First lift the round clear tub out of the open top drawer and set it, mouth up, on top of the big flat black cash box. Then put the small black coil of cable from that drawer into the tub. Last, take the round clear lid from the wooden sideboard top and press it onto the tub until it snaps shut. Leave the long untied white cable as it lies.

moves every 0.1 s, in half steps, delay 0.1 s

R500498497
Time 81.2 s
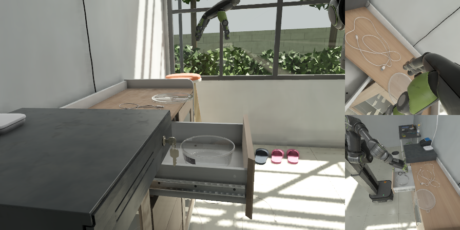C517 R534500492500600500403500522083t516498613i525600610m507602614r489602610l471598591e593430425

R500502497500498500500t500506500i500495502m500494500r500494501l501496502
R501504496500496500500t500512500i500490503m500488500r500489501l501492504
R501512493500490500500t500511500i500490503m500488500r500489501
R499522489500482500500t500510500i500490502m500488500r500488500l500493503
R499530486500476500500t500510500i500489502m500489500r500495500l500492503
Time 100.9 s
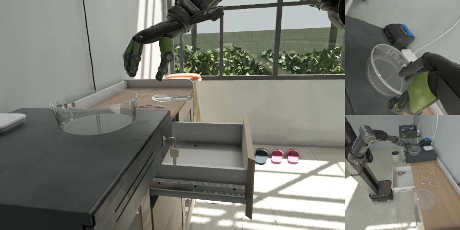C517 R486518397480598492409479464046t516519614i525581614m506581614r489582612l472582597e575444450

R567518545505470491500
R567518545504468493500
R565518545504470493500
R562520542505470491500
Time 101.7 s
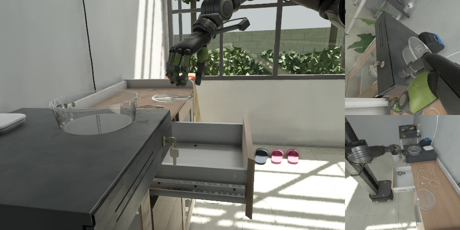C517 R509526413492599493429489430046t516519614i525581614m506581614r489582612l472582597e585458480

R526556516504468496500
R526558516506468497500
R528560514506468497500
R526560513504468498500
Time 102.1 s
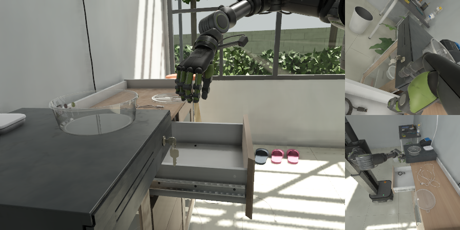C517 R515540417496600495449494414046t516519614i525581614m506581614r489582612l472582597e585471486

R523558513504468498500
R521556513506468497500
R521556513506468497500
R522554512504470498500e494536500
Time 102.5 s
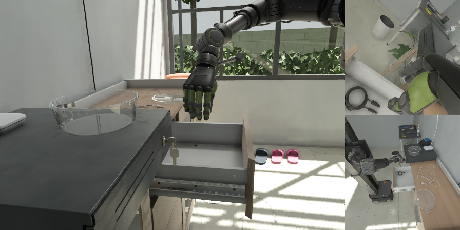C517 R520552420499600498470498405046t516519614i525581614m506581614r489582612l472582597e584479486

R519546509504474498500e491536498
R516536506504480498500e494522497
R510522504503486500500
R507512501
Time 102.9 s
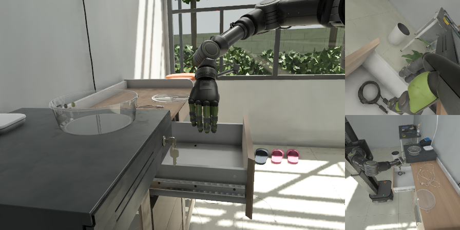C517 R523560422500600500485500401046t516519614i525581614m506581614r489582612l472582597e582484486

R504504498500498500500
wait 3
Rt500499500i500501500m500501500
Rt500495500i500506499m500504500r500495499l500499500
Rt500488501i501513498m500510501r498478490l501485501
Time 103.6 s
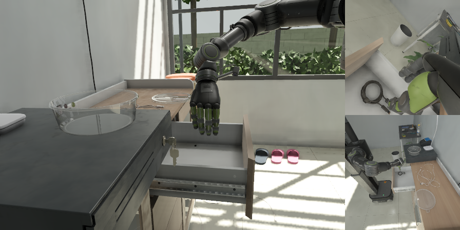C517 R523561422500600500486500401046t516519614i525581614m506581614r489581612l472582597e582485486

Rt500482500i501517496m500517500r499466473l502467490
Rt500483499i501516496m500517500r500472458l502464473
Rt500489499r501488464l501478462
Rr501497481
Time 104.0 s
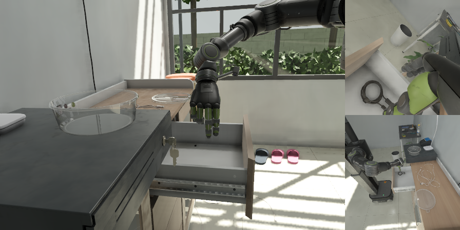C517 R523561422500600500486500401080t516501614i526596611m507599615r488546577l474545581e582485486

Rr500499494l500500487
Rr500500496l501500496
R501500499t500506500i500494502m500495500l500500498
R501504499t500511500i500488503m500489500l500501498
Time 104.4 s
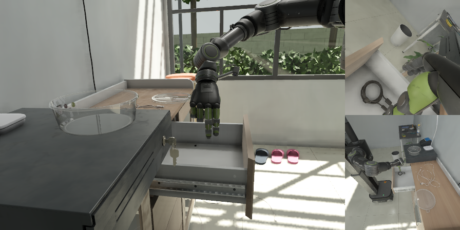C517 R523561422500600500486500401083t516499614i526597611m507601615r488546564l474543559e582485486

R503514497t500511500i500488503m500489500
R503524497t500510500i500488502m500489500
R503534497t500510500i500490501m500489500
R501542496t500510500i500496501m500489500
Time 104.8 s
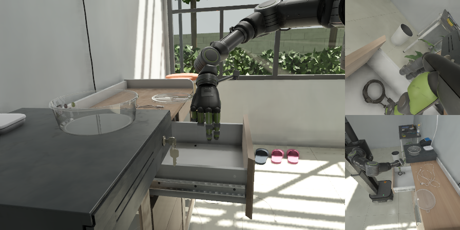C517 R524564422500600500486500401059t516510614i526584614m506588615r488547563l474544558e582486486

R504546496t500509500i500496501m500495500
R503548497t500499500i500501500
R504548498t501504499i500496500m500496499
R503546497t500501500i500501500m500497500
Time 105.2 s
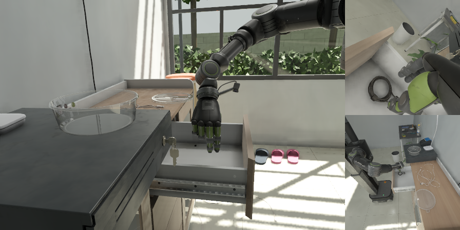C517 R524576422500600500486500401046t516518614i526580614m506580614r488547563l474544558e579491483

R504546496t500504499
R505548494t501511498i500496500m500495499r500500499l500500499
R504546496t500502500i500501500m500499500r500499500l500499500
R503540497t500508499i500497500m500496499r500500499l500500499
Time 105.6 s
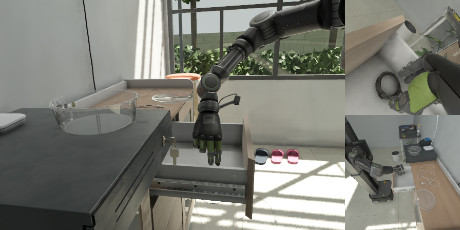C517 R525586421500600500486500401035t517525612i526577614m506576614r488546563l474544558e578497481

R501532499t499496501i500501500m500503500r500500501l500500501
R501530499
R501526499
R500522500
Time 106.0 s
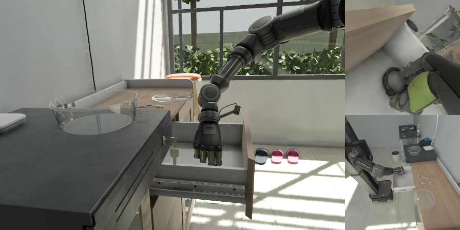C517 R525592421500600500486500401039t516523613i526578614m506578614r488546564l474544558e577500480

R499516499
R500510497
R500510497
R500508497
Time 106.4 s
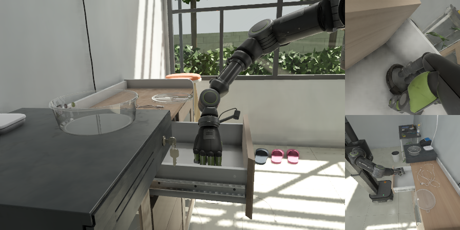C517 R525595421500600500486500401040t516522613i526578614m506578614r488546564l474544558e576502478

R500506497
R501504499
hold
hold
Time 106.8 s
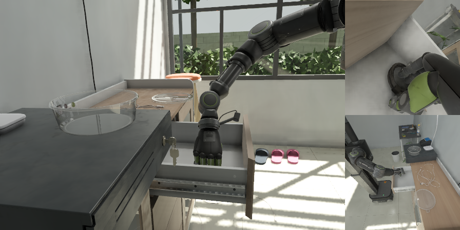C517 R525597421500600500486500401040t516522613i526578614m506578614r488546564l474544558e576503477

hold
Rt500506500i500496500m500496500
hold
Ri500496500m500496500
Rt500504500i500497500m500496500
Rt500504500i500497500m500496500
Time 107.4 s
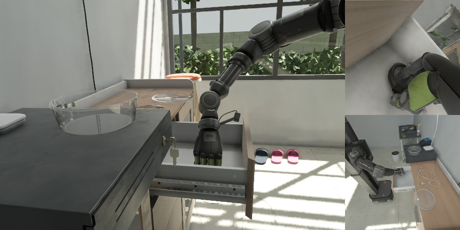C517 R525597421500600500486500401032t516527613i526575614m506575614r488546564l474544558e576504478

Rt500504500i500496500m500496501
Rt500504500i500495500m500496501
Rt500504500i500495499m500496500
Rt500504500i500495500m500494500
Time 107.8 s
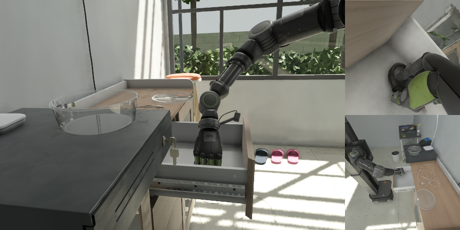C517 R525597421500600500486500401023t516531613i526570614m506570615r488546564l474544558e576504478

Rt500504500m500494500
Rt500504500i500500501m500495500
Rt500505500i500499500m500494500
Rt500505500i500497500m500494500
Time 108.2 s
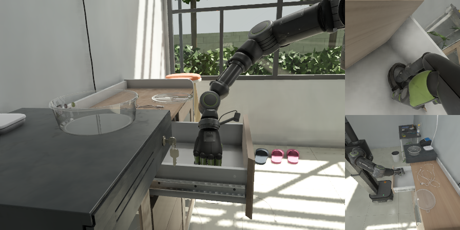C517 R525597421500600500486500401013t516536613i526566613m506564615r488546564l474544558e576504478

Rt501500500i500495499m500499499
Rt501505498i500498500m500497498l500500499
Rt502514495i499496499m500493497r500500498l500500498
Rt503522491i499494498m500490496
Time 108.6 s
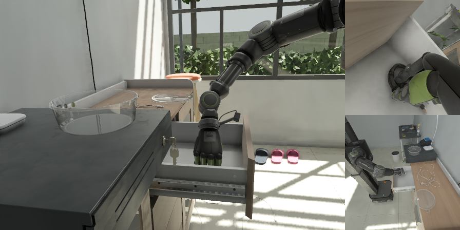C517 R525597421500600500486500401011t516536614i526564613m507562615r488546564l474544558e576503478

Rt503522491i499492498m499489496r500500498l501500498
Rt503522491m499488495r500500498l501500498
Rr500500498
Rt502516494i500498499m499491496r500500498l500500498
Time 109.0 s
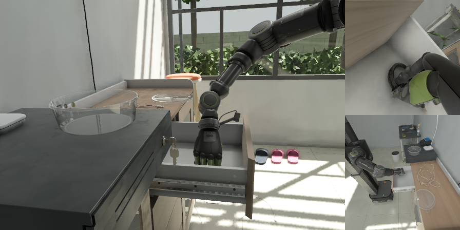C517 R525597421500600500486500401007t516538613i525561612m508561615r488546561l475544555e576504478

Rr500500498l500500498
Rr500500498
Rr500500498l500500498
R500494500
R501490499r500500498
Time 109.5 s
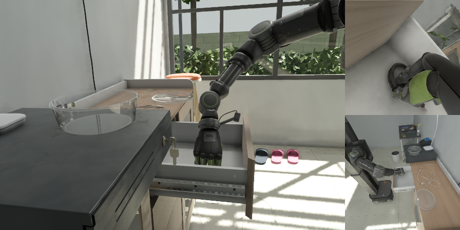C517 R525597421500600500486500401007t516538613i525561612m507561615r488546558l475544553e576504478

R501486499
R501482499e505494507
R500476497e506490508
R500466500t503517494r500501499l500501499e508484512
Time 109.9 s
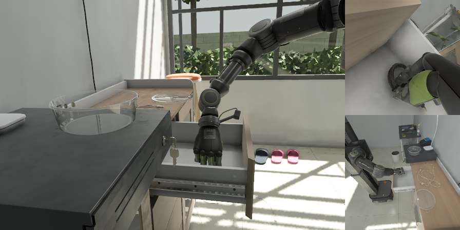C517 R525594421500600500486500401007t516538613i525561612m507561615r488546557l475544552e577502479

R501454501
R504444504
R504440504
R502440507t503518493m499490496r500501499l500501500
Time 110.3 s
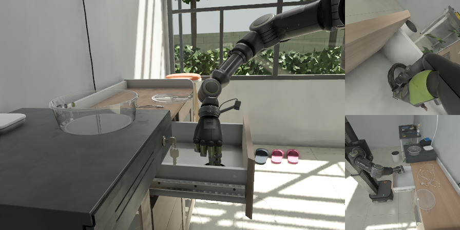C517 R525586422500600500486500401007t516538613i525561612m507561615r488547556l474545551e578497482

R500440506t503519493
R500442506
R502442504m498489496
R503444506
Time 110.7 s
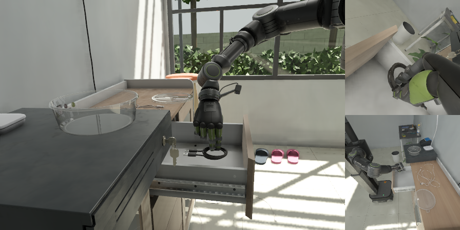C517 R525572423500600500486500401007t516539613i525562612m508562615r488548555l474546551e582488486

R503452506
R502464504
R501476501
R500486500
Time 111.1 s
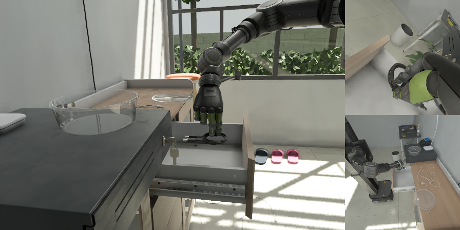C517 R526563425500600500486500401007t516538614i525562612m507561615r488548555l474546551e584485487

R501494499
hold
hold
hold
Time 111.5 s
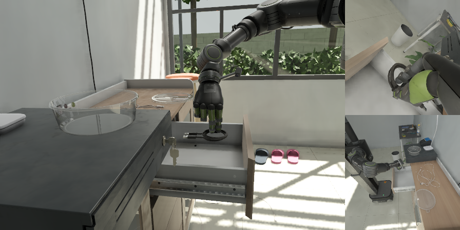C517 R526562425500600500486500401007t516538614i525562613m507561615r488548555l474546551e585484488

R500490497500502500500
R498482496500504500500
R498466493500508500500
R498452490500514500500
R494436489499518501500e520478510
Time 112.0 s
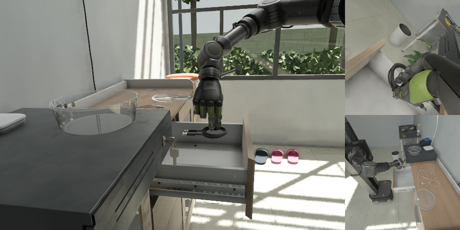C517 R526559424500600499483500401007t516539614i525562613m507561615r488548555l474546551e585483488

R492430488497520500500t504519492i500496499m499488494
R495424488497522500500t504521491i500495499m498487494
R495424488497522500500t504522491i500494499
R492428485499522501500
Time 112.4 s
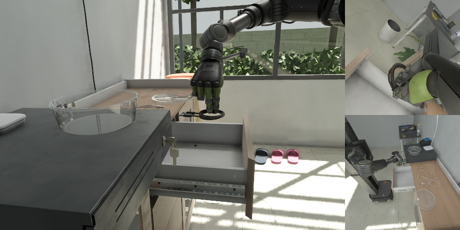C517 R524545422500600498469498405007t516539613i525562613m507561615r488548555l474546551e589477490

R484434482499522501500
R475442477497522500500
R467450473497524500500t503519492i500495499m501489495
R456460468497524503500t502516494i500496499m501491496
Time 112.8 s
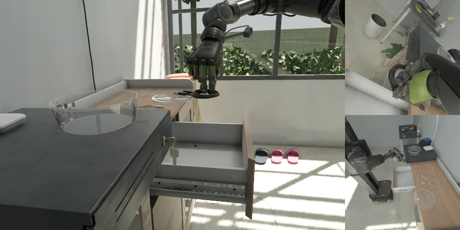C517 R521531419498600497454496411007t516539614i525563613m505561615r488548555l474546551e591470489

R449468464497524503500
R444474460497522503500t502517493m499489495e461478465
R443476459497524503500t503519492i500495499m499488494e460478461
R443478459497524503500t503521491m499487494e461478457
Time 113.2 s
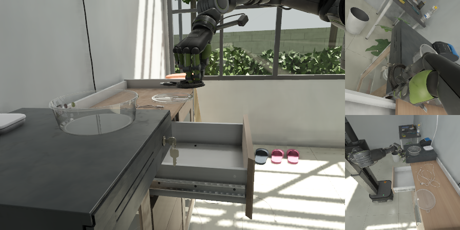C517 R511524412497600495440494420007t516539613i525562613m507562615r488548555l474546551e584464483

R443476459499524504500t503522491i499495499m498487494
R443476459499524504500
R443474459497524503500
R443476459497524503500
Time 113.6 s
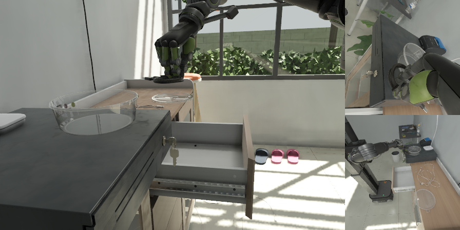C517 R497519403494600495426492434007t516539613i525563613m506561615r488548555l474546551e575458470

R441480458499522504500
R440486456499520504500
R438492458499520504500
R437500457500518503500
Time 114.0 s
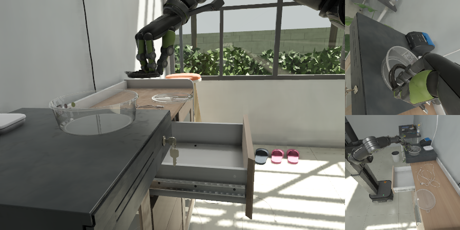C517 R485515394492600494416490446007t516539613i525563613m506561615r488548555l474546551e568456456

R437504457500516503500
R437508457500514503500
R440512459499514504500
R447512463499512504500
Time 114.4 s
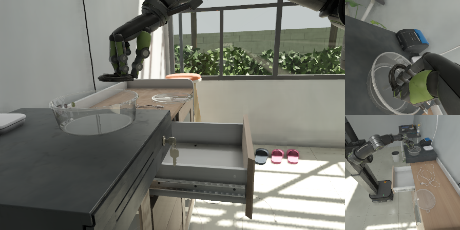C517 R473516386491599495411490455007t516539613i525563613m506561615r488548555l474546551e562461444

R456510468500512503500
R469508478
R482508484500504503500
R493512493
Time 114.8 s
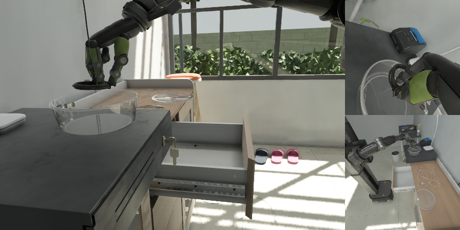C517 R463518380490599495408488462007t516539613i525563613m506561615r488548555l474546551e559470431

R497518497
R500524497
R500528497
R503532497
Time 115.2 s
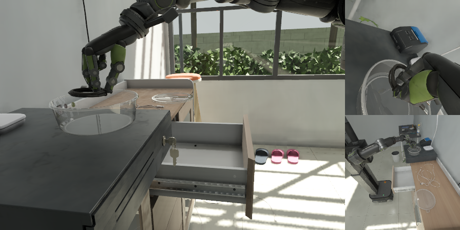C517 R462522379489599495408488462007t516539613i525563613m506561615r488548555l474546551e558473429

R503534500
R503532500t502521491i500493499
R501532501
R501528501
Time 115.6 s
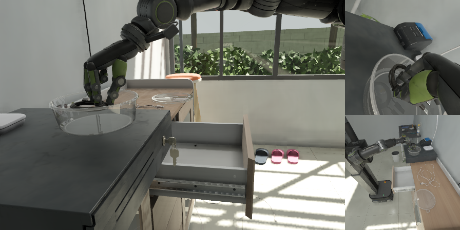C517 R462530378489599495408488462007t516539613i525563613m506561615r488548555l474546551e557476428

R501524501
R503518500
R501514499
R500510500
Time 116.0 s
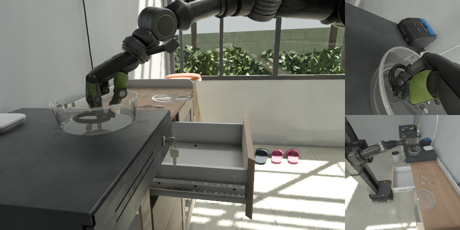C517 R462535379489599495408488462007t515539613i525563613m506561615r488548555l474546551e557478428

R501508499
R503504500
hold
hold
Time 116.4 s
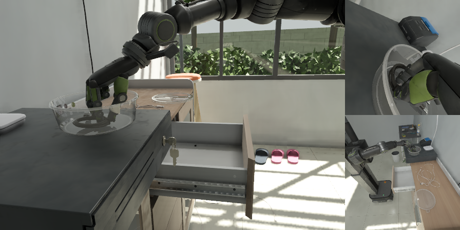C517 R462537378489599495408487462007t515539613i525563613m506561615r488548555l474546551e557479428

hold
Rt502516494i500495499m500490496
Rt500506498i500498500m500497499
Rt500499500i500501500m500501500
R501500499t500499500
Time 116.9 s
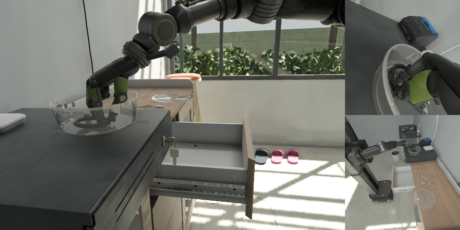C517 R462537379488599495408487462008t515539613i525563613m506562615r488548555l474546551e557479428

Rt500498500i500503501m499501500
Rt500498500i500504501m499502500
R503498500t501494499i500508501m500506499r500500501l500500501
Rt501493500i500508501m501508499r500500503l500500502
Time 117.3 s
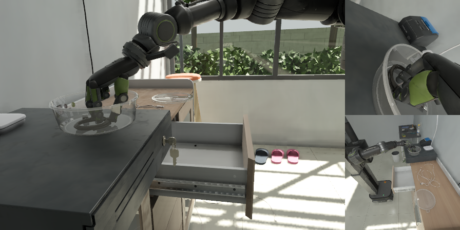C517 R462537379489599495408487462013t515536614i525565613m506564615r488548555l474546551e557480428

Rt501495500i501505501m501505500r500499504l500499504
Ri501502500m501502500r500498506l501498504
Ri501499500l500499504
Ri500499500r500499504l500499503
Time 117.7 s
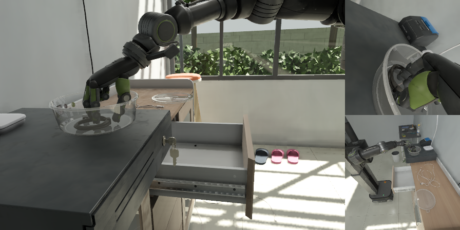C517 R462537379488599495408487462025t516530613i526571614m507571615r488547561l475544555e557479428

hold
hold
Rl500500501
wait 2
Re501490487
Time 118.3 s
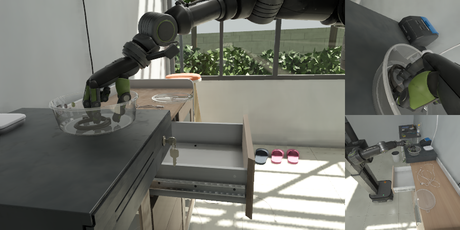C517 R462537379488599495408487462024t516530613i526570614m507570615r488546563l474544558e557479428

hold
R501494499
R503492500
R503484503
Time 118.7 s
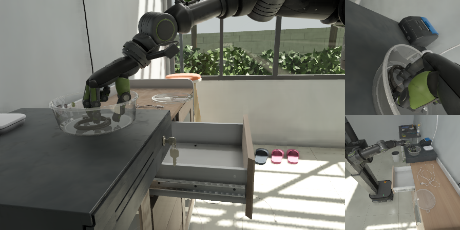C517 R462536378488599495408487462024t516530613i526570614m507570615r488546563l474544558e557478426

R504476501
R503466500
R503458497
R501440499
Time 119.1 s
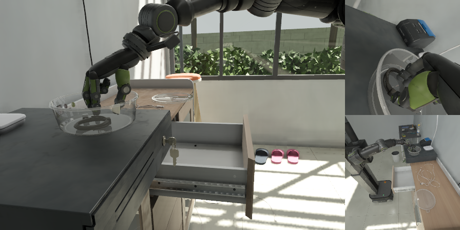C517 R462530379488599495408487462024t516530613i526570614m507570615r488546563l474544558e558474427

R503424500500502500500
R511420512500502503500
R523434526500504506500
R529454545499506510500
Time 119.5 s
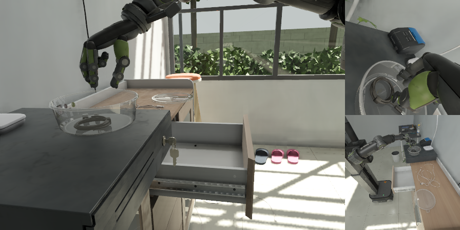C517 R464515381486599495408485464024t516530613i526570614m507570615r488546563l474544558e561463431

R536470562496508513500
R541484574497508516500
R547492583497510516500
R552496582497510516500
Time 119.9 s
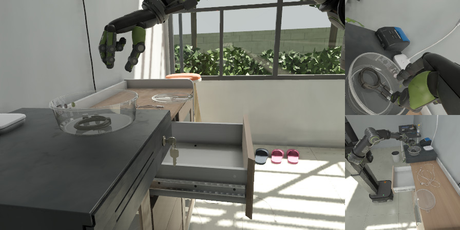C517 R471511396475597494408474470024t516530613i526570614m507570614r488546563l474544558e571446438

R555498582497510516500
R557498581497510516500
R554494581497512516500e555466445
R551492584497512516500e543474482
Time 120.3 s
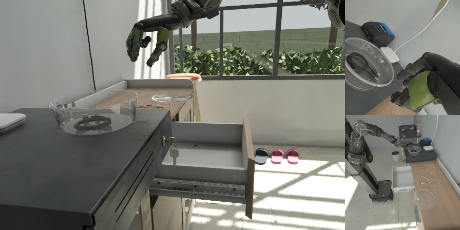C517 R482510413463592493410462478024t516530613i526570614m507570614r488546563l474544558e585434427

R551494587498512517500e535476515
R551498584498510517500e529478537
R551502581498510517500e525484538
R549502577498510517500
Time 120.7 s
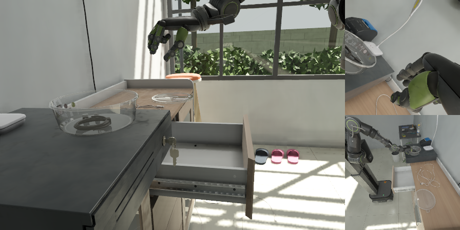C517 R492509431450587494414450486024t516530613i526570614m507570614r488546563l474544558e591430432

R549498577498510517500
R548496578497510516500e514494521
R548496578497510516500e507496519
R544500580498510520500e497502530
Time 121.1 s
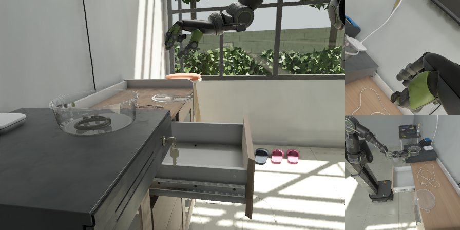C517 R502508448440580496421439494024t516530613i526570614m507570614r488546563l474544558e595428436

R538504580498510523500
R534512582500508524500
R530514586501506528500
R529516588503506530500
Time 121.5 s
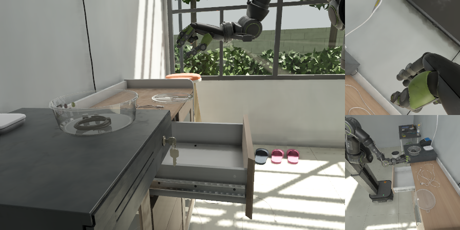C517 R509509465426567499433426499024t516530613i526570614m507570614r488546563l474544558e591432448

R529518588502506531500
R527518586502504531500
R527516586502504531500e486560587
R527516586502506531500e497564587
